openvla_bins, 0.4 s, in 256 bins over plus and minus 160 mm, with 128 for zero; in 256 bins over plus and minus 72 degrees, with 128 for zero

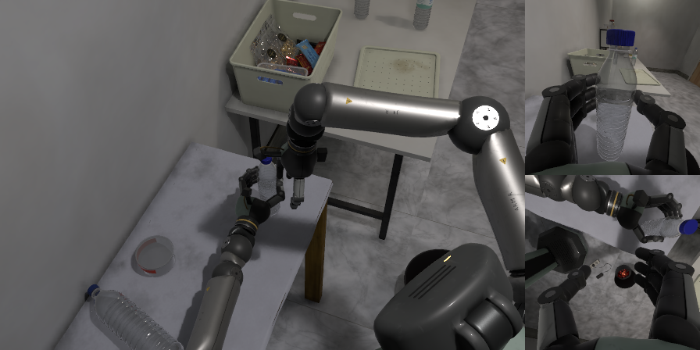R 67 29 1223, -9 61 79, -9 -79 60, 65, tips 0 -42 145, 23 41 146, 0 41 147, -23 40 147. L 8 10 1455, 31 -75 59, 95 20 -24, 50, tips 0 38 145, 23 -26 146, 0 -30 146, -23 -29 146. Camera 1296, -6 -64 -77

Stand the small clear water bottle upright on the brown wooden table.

128 128 128 128 128 128 132 128 128 128 128 128 128 128 128 128 128 128 128 126 99 165 128 128 128 71 128 128 128 128 128 128 128 128 128 128 128 128
